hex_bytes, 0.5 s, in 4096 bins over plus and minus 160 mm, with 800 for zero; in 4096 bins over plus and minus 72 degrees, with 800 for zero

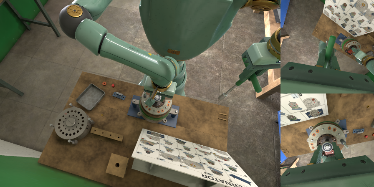R 74 620 262, 0 100 0, -96 0 27, 34. L 317 403 237, 0 100 0, -100 0 -7, 14. Base. Camera 1574, 0 91 41, 100 0 0

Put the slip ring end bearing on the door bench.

8C89045CF800800800C49800800800800800800FFF800800800
